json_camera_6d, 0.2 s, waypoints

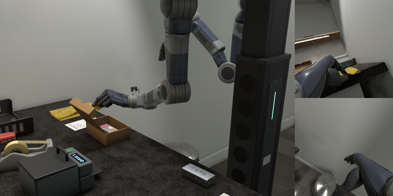R 106 -184 1604, 0 95 31, -64 -24 73, 96, tips 15 -12 123, 21 106 124, 4 106 125, -13 107 122, -28 104 102. L -224 33 1418, -86 50 8, 44 66 61, 0, tips 15 -39 125, 16 -52 126, 6 -44 67, -9 -40 60, -21 -40 54. Camera 485, 0 -95 -31
{"right": {"position": [0.106, -0.184, 1.604], "rotation": [-0.766, 0.201, -0.610, -0.643, -0.239, 0.728], "gripper": 0.096, "thumb": [0.015, -0.012, 0.123], "index": [0.021, 0.106, 0.124], "middle": [0.004, 0.106, 0.125], "ring": [-0.013, 0.107, 0.122], "little": [-0.028, 0.104, 0.102]}, "left": {"position": [-0.224, 0.033, 1.418], "rotation": [-0.247, -0.561, 0.790, 0.437, 0.663, 0.607], "gripper": 0.000, "thumb": [0.015, -0.039, 0.125], "index": [0.016, -0.052, 0.126], "middle": [0.006, -0.044, 0.067], "ring": [-0.009, -0.040, 0.060], "little": [-0.021, -0.040, 0.054]}}

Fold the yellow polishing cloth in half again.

{"right": {"position": [0.106, -0.184, 1.604], "rotation": [-0.766, 0.201, -0.610, -0.643, -0.239, 0.728], "gripper": 0.096, "thumb": [0.015, -0.012, 0.123], "index": [0.021, 0.106, 0.124], "middle": [0.004, 0.106, 0.125], "ring": [-0.013, 0.107, 0.122], "little": [-0.028, 0.104, 0.102]}, "left": {"position": [-0.224, 0.033, 1.418], "rotation": [-0.248, -0.564, 0.787, 0.440, 0.659, 0.611], "gripper": 0.000, "thumb": [0.017, -0.062, 0.117], "index": [0.020, -0.032, 0.117], "middle": [0.006, -0.044, 0.064], "ring": [-0.010, -0.040, 0.059], "little": [-0.021, -0.040, 0.052]}}
